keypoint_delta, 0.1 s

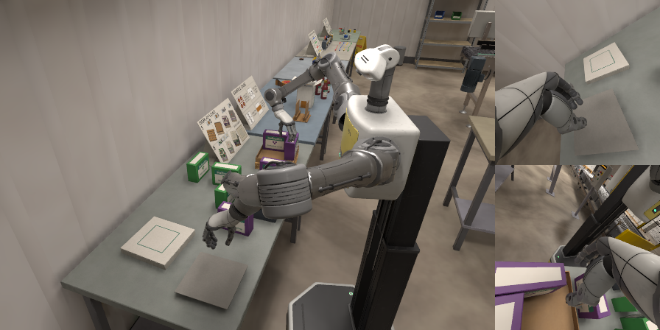R 214 791 1626, 0 100 0, 63 0 -77, 69, tips 12 8 134, 25 94 136, 7 94 136, -11 94 132. L -91 795 824, 0 100 0, 100 0 -9, 27, tips 15 -29 135, 25 -72 135, 6 -72 135, -11 -73 131. Base. Camera 986, 0 51 86, 100 0 0

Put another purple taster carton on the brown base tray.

R482513467522501508475500490t500500500r500500500 L501500499494500501503500500t500500500i500501500m500500500r500501500 B500500500
